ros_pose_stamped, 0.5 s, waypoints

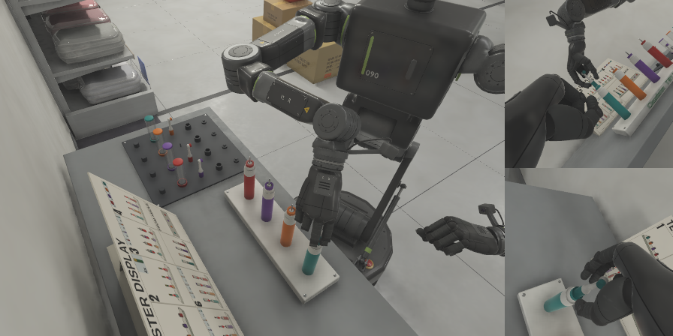R 535 65 185, 3 3 -100, 94 33 4, 28, tips 14 25 124, 24 68 125, 6 68 125, -10 40 65, -22 39 59. L 388 250 117, 55 -57 -61, -25 58 -77, 0, tips 35 -65 102, 21 -42 64, 6 -40 64, -10 -38 59, -22 -37 55. Base. Camera 916 159 741, -57 -40 -72, -59 80 2
right_pose: {position: {x: 0.5354, y: 0.0650, z: 0.1848}, orientation: {x: 0.579, y: 0.815, z: 0.022, w: 0.004}}
right_gripper: {position: 0.0284}
right_thumb: {thumb_x: 0.0145, thumb_y: 0.0249, thumb_z: 0.1244}
right_index: {index_x: 0.0237, index_y: 0.0680, index_z: 0.1250}
right_middle: {middle_x: 0.0062, middle_y: 0.0685, middle_z: 0.1250}
right_ring: {ring_x: -0.0098, ring_y: 0.0398, ring_z: 0.0650}
right_little: {little_x: -0.0215, little_y: 0.0391, little_z: 0.0594}
left_pose: {position: {x: 0.3879, y: 0.2497, z: 0.1171}, orientation: {x: -0.238, y: 0.864, z: -0.389, w: 0.212}}
left_gripper: {position: 0.0000}
left_thumb: {thumb_x: 0.0347, thumb_y: -0.0651, thumb_z: 0.1022}
left_index: {index_x: 0.0207, index_y: -0.0422, index_z: 0.0637}
left_middle: {middle_x: 0.0058, middle_y: -0.0398, middle_z: 0.0642}
left_ring: {ring_x: -0.0099, ring_y: -0.0377, ring_z: 0.0588}
left_little: {little_x: -0.0221, little_y: -0.0374, little_z: 0.0549}
base: {forward: 0.0000, left: 0.0000, turn_left: 0.000}

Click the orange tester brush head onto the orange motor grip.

right_pose: {position: {x: 0.5319, y: 0.0540, z: 0.2612}, orientation: {x: 0.579, y: 0.815, z: 0.023, w: 0.004}}
right_gripper: {position: 0.0283}
right_thumb: {thumb_x: 0.0146, thumb_y: 0.0247, thumb_z: 0.1237}
right_index: {index_x: 0.0237, index_y: 0.0681, index_z: 0.1250}
right_middle: {middle_x: 0.0061, middle_y: 0.0684, middle_z: 0.1257}
right_ring: {ring_x: -0.0098, ring_y: 0.0403, ring_z: 0.0659}
right_little: {little_x: -0.0212, little_y: 0.0391, little_z: 0.0595}
left_pose: {position: {x: 0.3879, y: 0.2497, z: 0.1171}, orientation: {x: -0.238, y: 0.865, z: -0.388, w: 0.212}}
left_thumb: {thumb_x: 0.0347, thumb_y: -0.0649, thumb_z: 0.1014}
left_middle: {middle_x: 0.0058, middle_y: -0.0398, middle_z: 0.0641}
left_ring: {ring_x: -0.0100, ring_y: -0.0377, ring_z: 0.0587}
left_little: {little_x: -0.0217, little_y: -0.0371, little_z: 0.0549}
base: {forward: -0.0001, left: 0.0000, turn_left: 0.000}
